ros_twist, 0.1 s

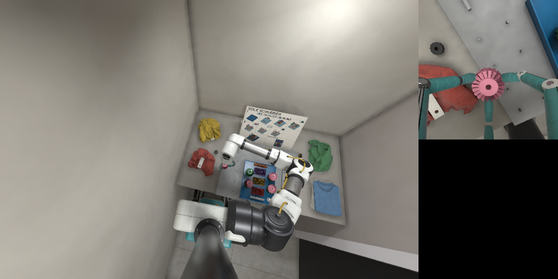R 354 -48 892, 0 0 -100, -90 -44 0, 47, tips 0 -29 198, 25 16 199, -25 16 199. Base. Camera 34 4 2032, 40 7 -92, 16 -99 0

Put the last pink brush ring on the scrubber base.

twist: {linear: {x: -0.013, y: -0.121, z: 0.080}, angular: {x: 0.00, y: 0.00, z: 0.00}}
gripper: {position: 0.032}
thumb: {thumb_x: 0.000, thumb_y: 0.000, thumb_z: 0.000}
index: {index_x: 0.000, index_y: 0.000, index_z: 0.000}
middle: {middle_x: 0.000, middle_y: 0.000, middle_z: 0.000}
cmd_vel: {linear: {x: 0.000, y: 0.000}, angular: {z: 0.00}}
